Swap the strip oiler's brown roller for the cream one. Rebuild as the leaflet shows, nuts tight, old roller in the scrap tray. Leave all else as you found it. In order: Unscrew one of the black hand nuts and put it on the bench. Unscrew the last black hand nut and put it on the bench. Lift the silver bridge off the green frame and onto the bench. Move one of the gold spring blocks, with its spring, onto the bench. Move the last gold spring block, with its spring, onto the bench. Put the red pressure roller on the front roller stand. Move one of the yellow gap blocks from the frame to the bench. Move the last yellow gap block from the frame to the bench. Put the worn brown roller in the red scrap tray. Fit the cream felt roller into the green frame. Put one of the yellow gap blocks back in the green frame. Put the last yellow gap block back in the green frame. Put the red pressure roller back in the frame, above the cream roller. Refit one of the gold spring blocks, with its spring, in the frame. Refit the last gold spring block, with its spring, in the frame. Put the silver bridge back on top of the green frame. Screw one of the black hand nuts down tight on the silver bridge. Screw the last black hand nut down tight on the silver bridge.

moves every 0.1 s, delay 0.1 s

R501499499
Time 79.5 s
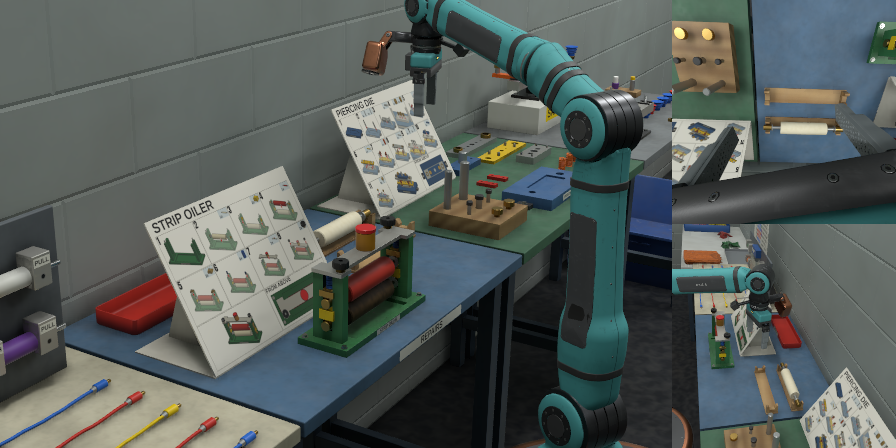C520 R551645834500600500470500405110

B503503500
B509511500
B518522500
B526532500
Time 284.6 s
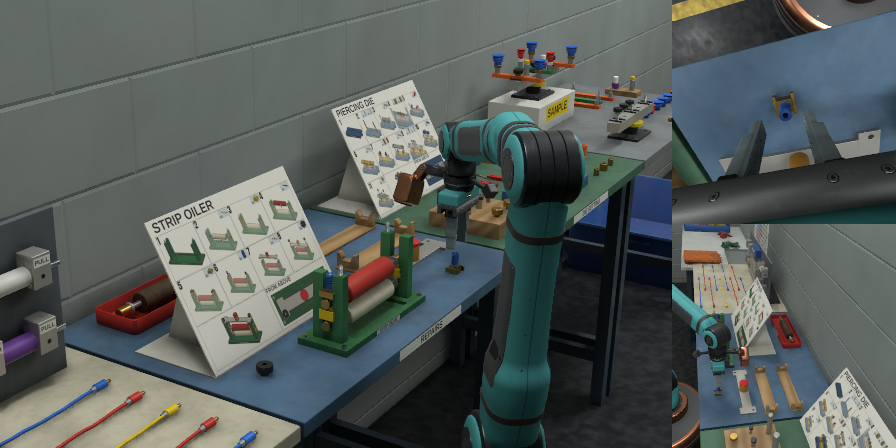C520 R567712797500600500446500416043

hold
hold
R500499499
R500499498
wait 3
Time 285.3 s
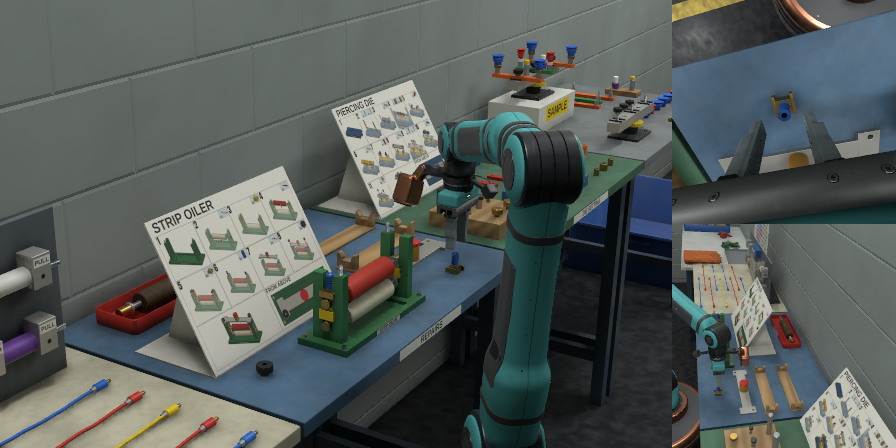C520 R567712797500600500446500416043

R500507500
R500517500
R500527500
R501532499
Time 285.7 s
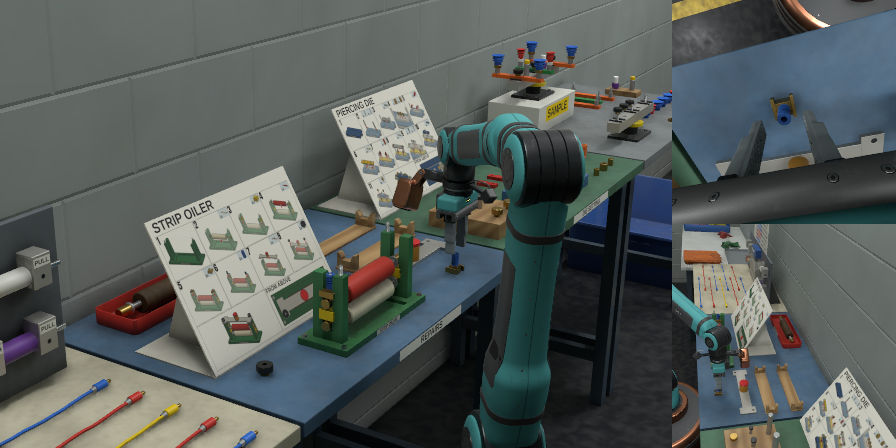C520 R567717797500600500446500416043

R501531499
R501525499
R501515499
hold
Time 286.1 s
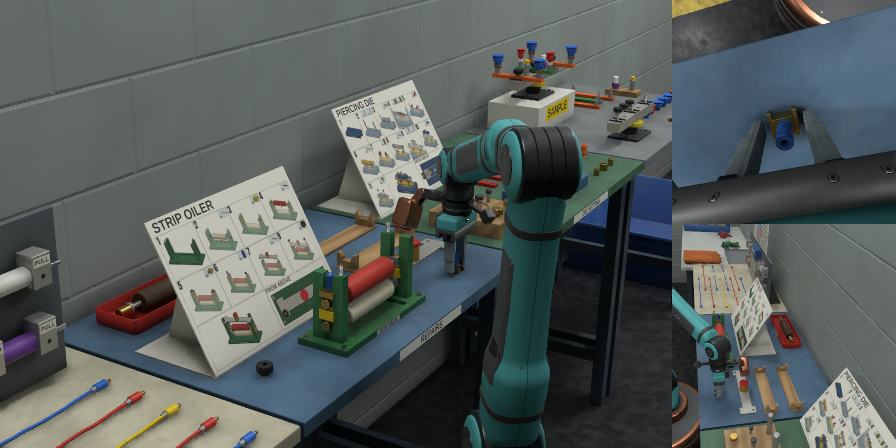C520 R567727797500600500446500416043

hold
hold
R500499499500500500460
R500499499500500500460
R500499499500500500467
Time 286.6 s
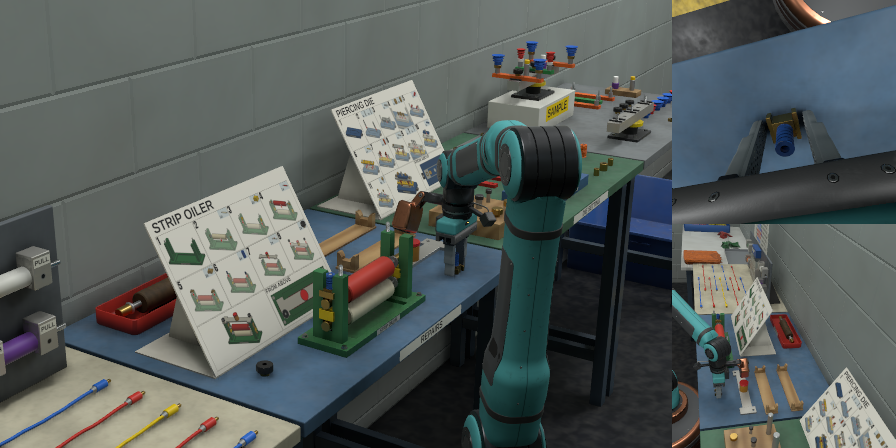C520 R567727797500600500446500416031

hold
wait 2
R501492499
R501483498
R499469490
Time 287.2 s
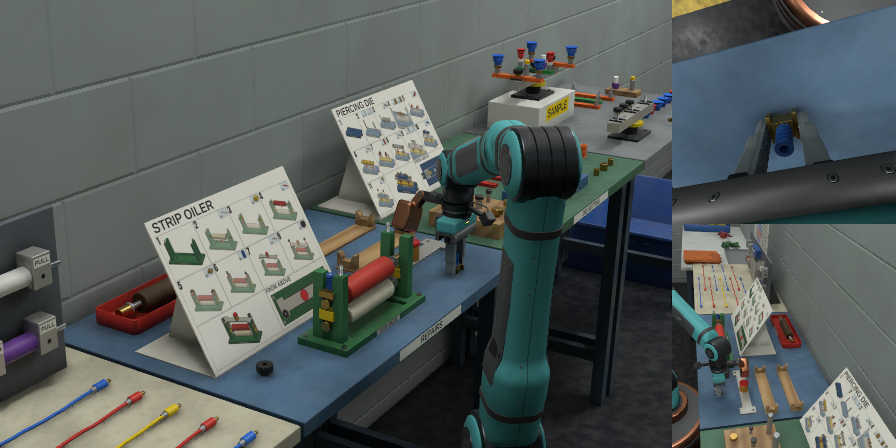C520 R567725797500600500446500416030

R497459480
R495454469
R494454462
R492455459
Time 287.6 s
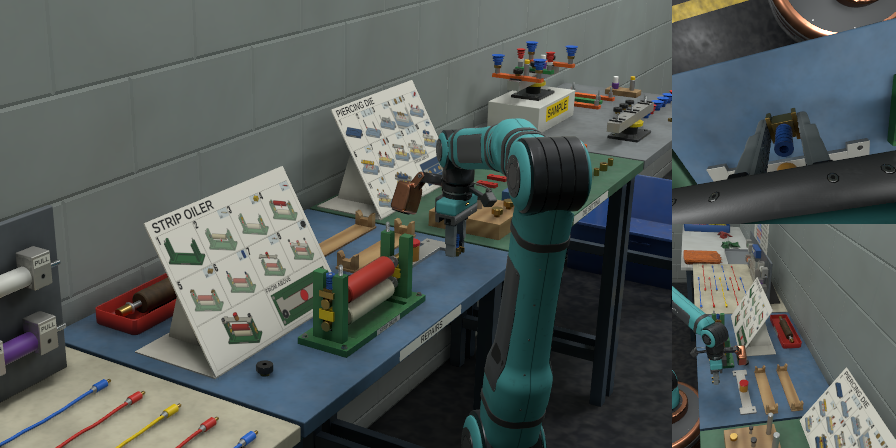C520 R565710788500600500446500416030

R489455459
R483458460
R476461461
R466466465
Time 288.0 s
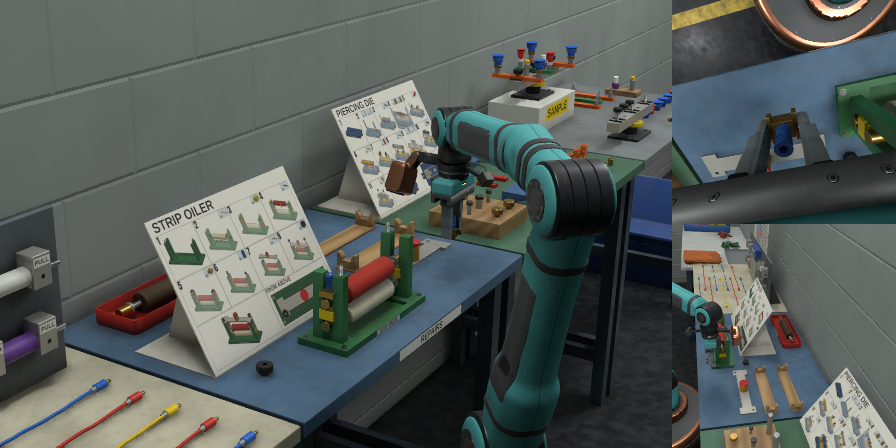C520 R560695773500600501446501416030

R458471469
R451478474
R448483478
R453491482
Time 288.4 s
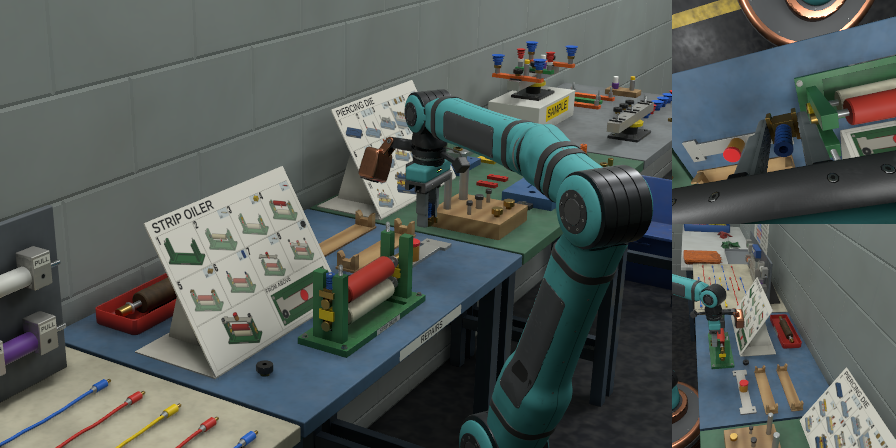C520 R543686763501600501446501416030

R461499486
R475508492
R488513496
R496511499
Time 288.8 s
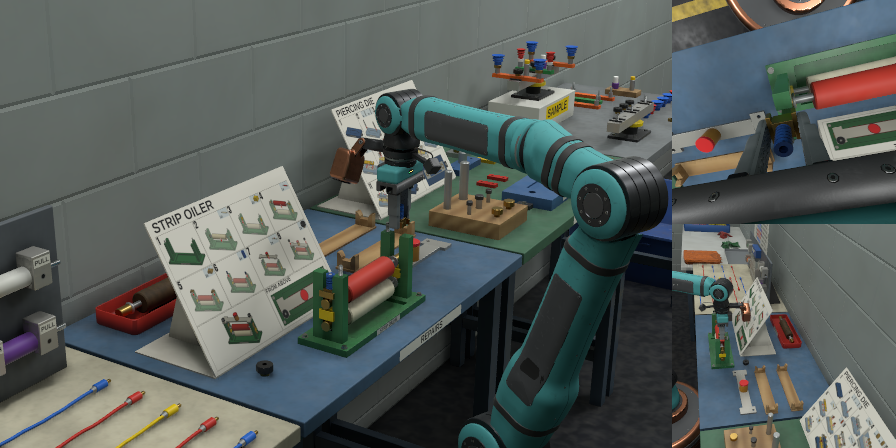C520 R533688759500600500446500416030

hold
hold
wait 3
R502499500
hold
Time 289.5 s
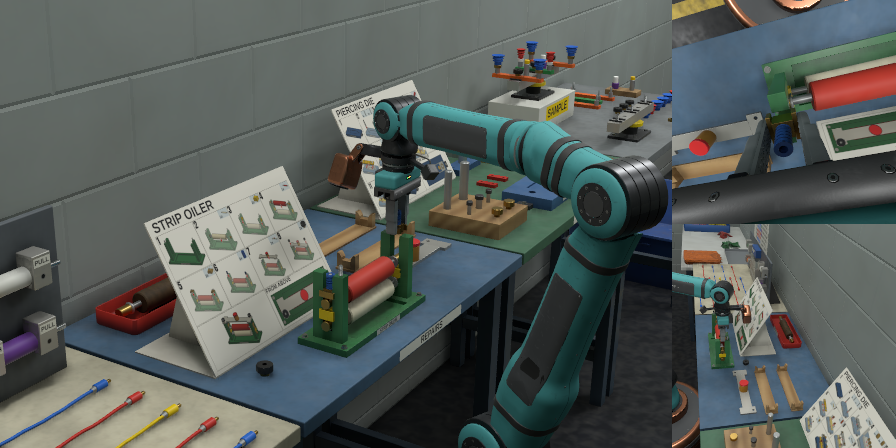C520 R532690759500600500446500416030

hold
R501499500
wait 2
R500501500
R500504500
R500506500
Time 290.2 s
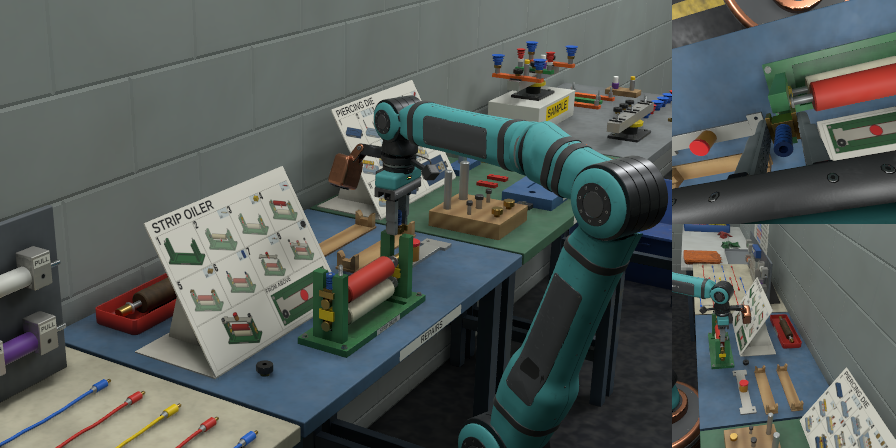C520 R532690759500600500446500416030

R501507500
hold
hold
hold
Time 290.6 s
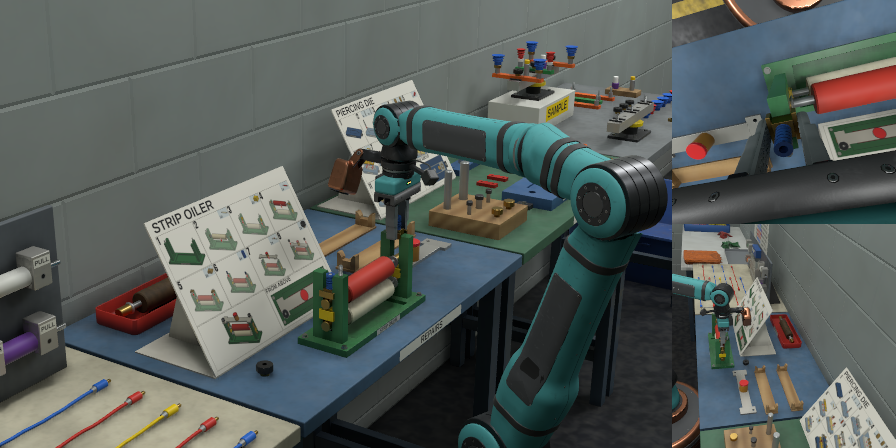C520 R532693759500600500446500416030

R501504500
R501510500
R501518500
R501523499
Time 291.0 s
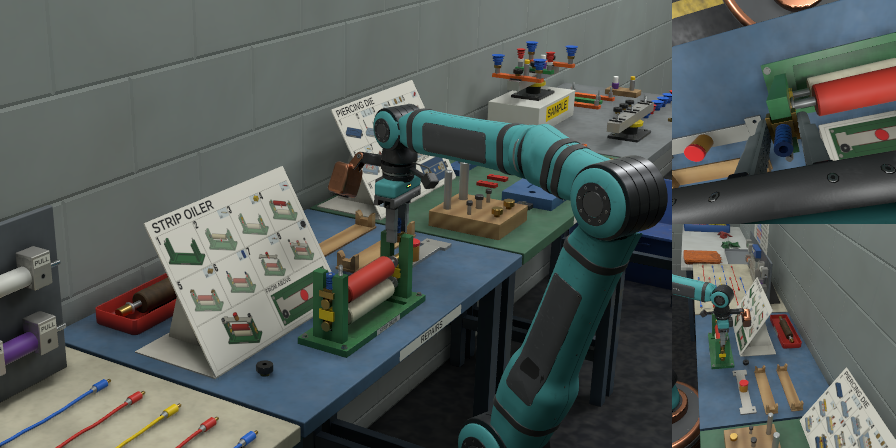C520 R532696759500600500446500416030

R500521499
R500515500
R501508500
hold
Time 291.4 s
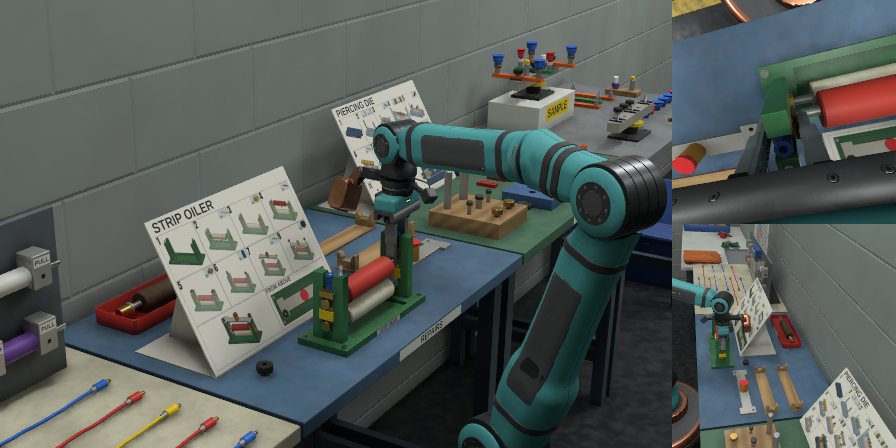C520 R532702759500600500446500416030

hold
R501499500
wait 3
R501499500500500500513
hold
hold
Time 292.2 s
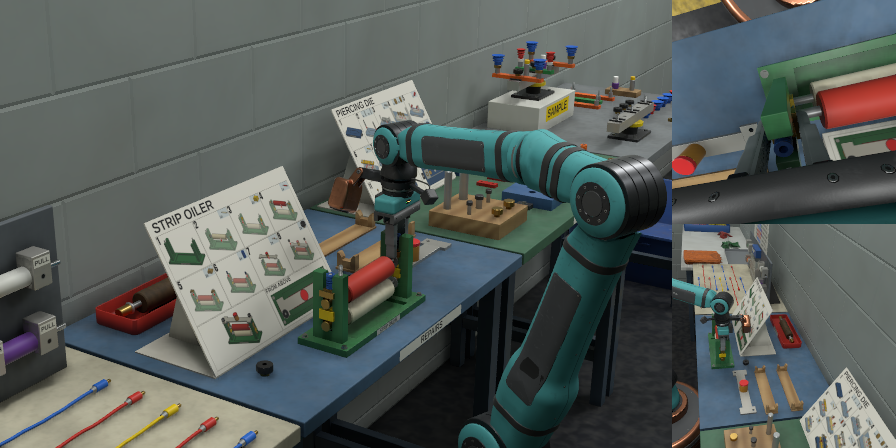C520 R532702759500600500446500416043

hold
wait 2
R500493500
R500484500
R501470500
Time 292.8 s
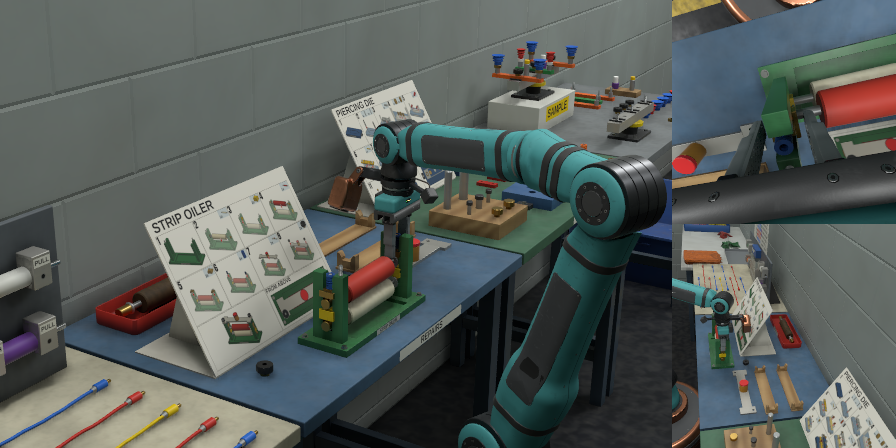C520 R532700759500600500446500416043

R501460500500500500513
R502454501500499500500
R502457505500496500500
R505470515500488500500
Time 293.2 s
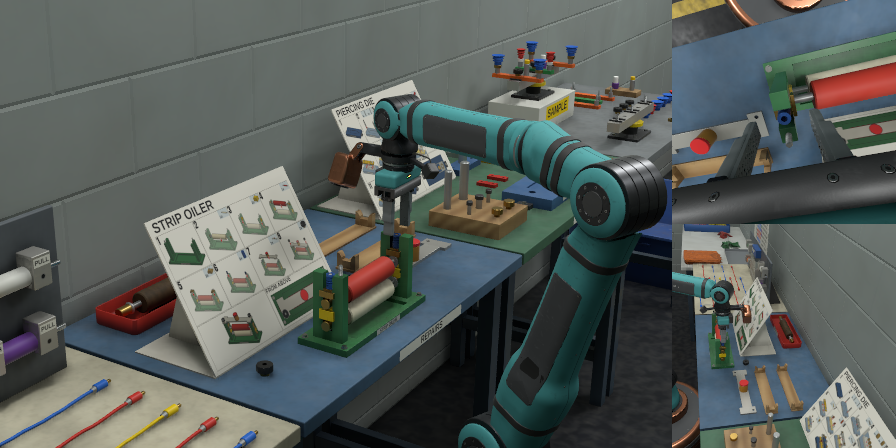C520 R532685760500600500448500415056

R507486526500480500500
R509500535500473500500
R510509540500469500500
R510515541500466499500
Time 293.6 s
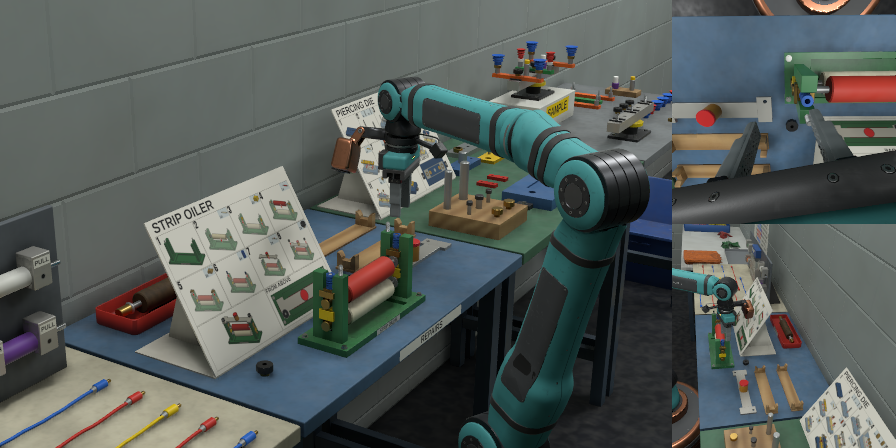C520 R535683771499600500476500403056

R510519541500465499500
R510522540501465500500
R511524539501466500500
R511525538501466500500
